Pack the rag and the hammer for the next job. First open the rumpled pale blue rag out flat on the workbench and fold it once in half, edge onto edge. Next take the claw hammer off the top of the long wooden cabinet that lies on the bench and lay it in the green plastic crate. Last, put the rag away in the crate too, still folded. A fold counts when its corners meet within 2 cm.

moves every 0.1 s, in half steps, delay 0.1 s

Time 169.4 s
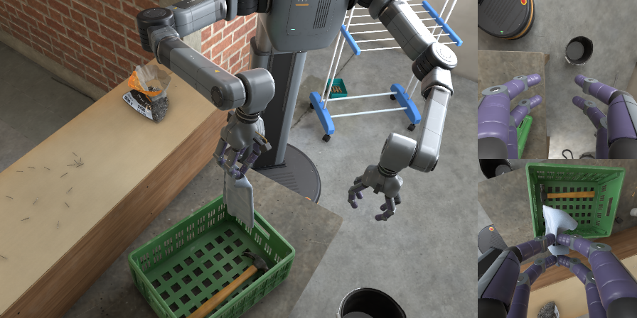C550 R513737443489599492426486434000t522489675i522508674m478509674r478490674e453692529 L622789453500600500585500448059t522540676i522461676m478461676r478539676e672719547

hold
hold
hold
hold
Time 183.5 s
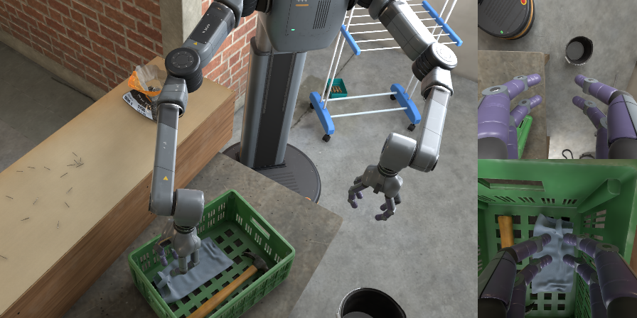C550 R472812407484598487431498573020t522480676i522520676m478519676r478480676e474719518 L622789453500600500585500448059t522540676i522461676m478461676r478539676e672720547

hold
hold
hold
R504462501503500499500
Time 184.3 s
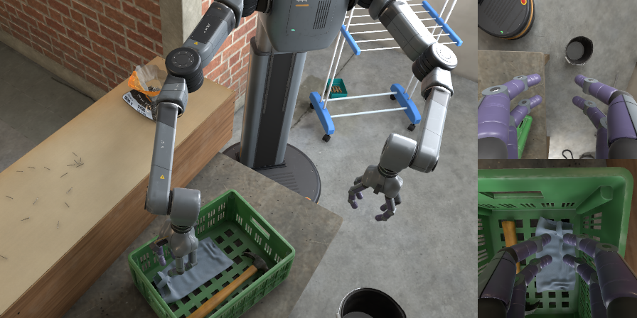C550 R472805407485598488434499575020t522480676i522520676m478519676r478480676e473716518 L622789453500600500585500448059t522540676i522461676m478461676r478539676e672720547

R509408503504500495500t500497500i500503500m500503500r500498500 L512484519t500503500i500496500m500496500r500504500
R518414509506500496500 L516480525t500508500i500491500m500491500r500509500
R526420516506500496500t500497500i500503500m500504500r500497500 L520478528t500504500i500496500m500496500r500504500
R542428530506500496500t500490500i500510500m500511500r500489500 L519476530t500511500i500489500m500489500r500511500
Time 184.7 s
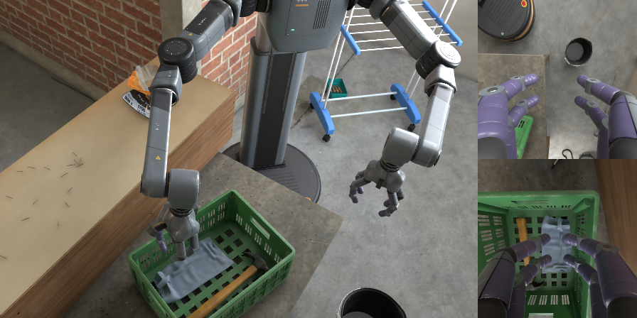C550 R475784408489599491434500575025t522478676i522522676m478522676r478479676e467707519 L625785457500600500585500448075t522547676i522453676m478453676r478547676e678719551

R555438543506500494500t500497500i500503500m500503500r500496500 L519476530t500503500i500496500m500496500r500504500
R564446553507500492500t500491500i500510500m500509500r500490500 L517476530t500510500i500489500m500489500r500511500
R569452557509500493500t500497500i500504500m500503500r500497500e478482513 L517476530t500504500i500496500m500496500r500504500
R571454557509500493500t500489500i500511500m500511500r500489500 L518474528t500511500i500489500m500489500r500511500
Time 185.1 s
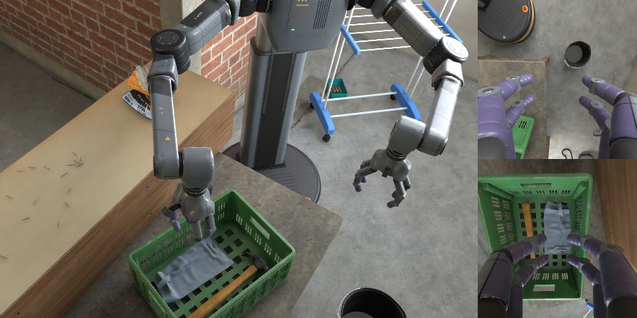C550 R488771418494600494434500575041t522469676i522530676m478530676r478470676e461703523 L629780464500600499585500448093t522556676i522444676m478444676r478556676e685717556

R573456558509500493500t500498500i500503500m500503500r500497500 L518476528t500504500i500496500m500496500r500504500
R574460559507500492500t500491500i500509500m500510500r500490500 L520476528t500510500i500489500m500489500r500511500
R576464559506500494500t500486500i500515500m500515500r500485500 L517476530t500502500i500497500m500497500r500503500
R579472563t500478500i500523500m500523500r500477500 L515476529t500510500i500490500m500490500r500510500
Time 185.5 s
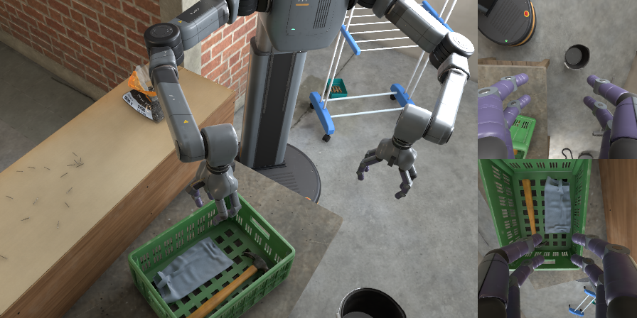C550 R504761430499600499434500575058t522461676i522538676m478538677r478461676e457702526 L633775470500600499585500448111t522565676i522435676m478435677r478565676e690715561

R581478563t500475499i500526499m500526499r500474499 L517476530t500502500i500498500m500498500r500502500
R581482565t500477499i500527499m500527499r500473499 L518478528t500509499i500491499m500491499r500509499
R581484565t500476500i500527500m500527499r500473499 L515480523t500514499i500485499m500485499r500515499
R580486567t500480500i500522500m500522499r500478500 L508488513t500515501i500482500m500483500r500517500
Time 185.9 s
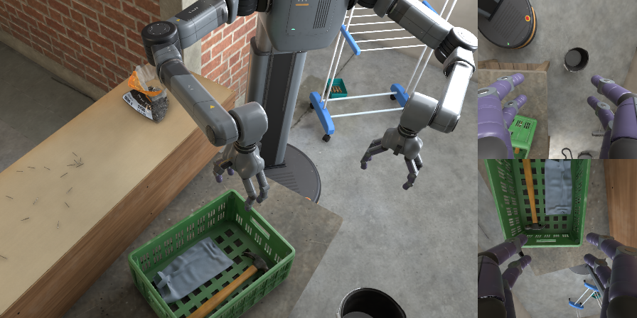C550 R521756444499600500434500575121t522430676i522570676m478570676r478429676e456702526 L636770476500600499585500448126t522573676i522428676m478428676r478572676e695714566

R580486567 Lt500509501i500488500m500488500r500512500
R581486565t500494500r500496500 Lt500505500
R574486561t500497500e512494490
R546492538t500499500
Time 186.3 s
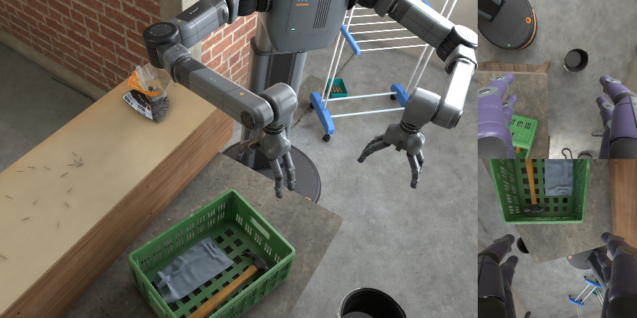C550 R539753458499600500434500575151t522413676i522588676m478588675r478412676e459701524 L637769477500600500585500448151t522587676i522412676m478412676r478588676e695714566

R514496514
R499502502
hold
hold
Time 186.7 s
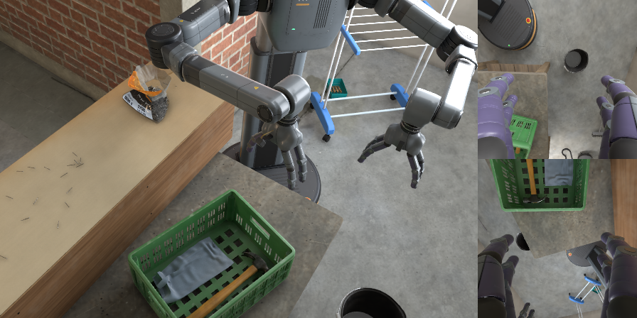C550 R543753462499600500434499575151t522412676i522588676m478588675r478413676e459701524 L637769477500600500585500448151t522588676i522412676m478412676r478588676e695714566

hold
hold
hold
hold
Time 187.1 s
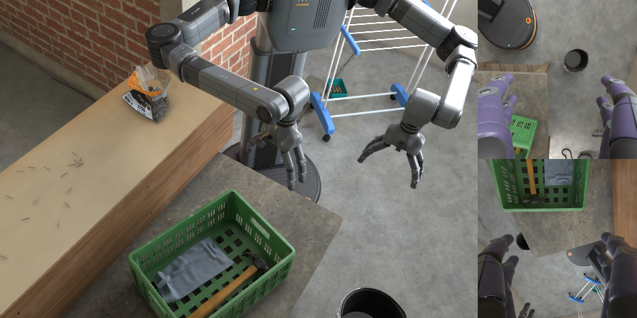C550 R543753462500600500434499575151t522412676i522588676m478588675r478413676e459701524 L637769477500600500585500448151t522588676i522412676m478412676r478588676e695714566

hold
hold
hold
hold
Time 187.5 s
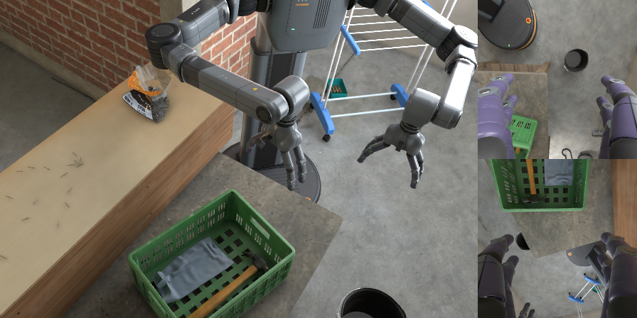C550 R543753462500600500434499575151t522412676i522588676m478588675r478413676e459701524 L637769477500600500585500448151t522588676i522412676m478412676r478588676e695714566

hold
hold
hold
hold
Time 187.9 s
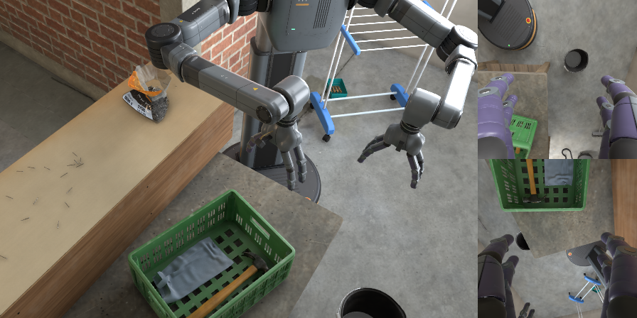C550 R543753462500600500434499575151t522412676i522588676m478588675r478413676e459701524 L637769477500600500585500448151t522588676i522412676m478412676r478588676e695714566

hold
hold
hold
hold
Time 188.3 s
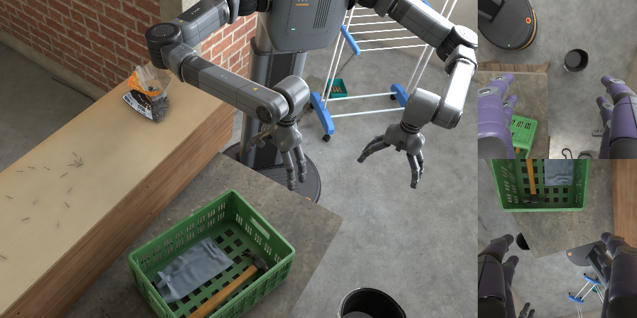C550 R543753462500600500434499575151t522412676i522588676m478588675r478413676e459701524 L637769477500600500585500448151t522588676i522412676m478412676r478588676e695714566

done
